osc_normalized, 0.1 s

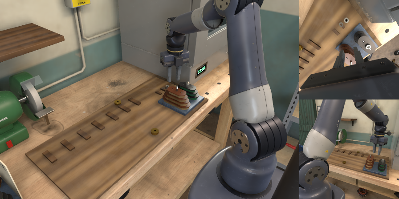R 481 -200 1002, -1 0 -100, -47 -88 0, 30. Base. Camera -35 562 1536, 53 -62 -58, -76 -65 0

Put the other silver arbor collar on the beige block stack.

[0.037, -0.028, -0.032, 0.002, 0.006, -0.115, 0.45, 0.000, 0.000, 0.000]
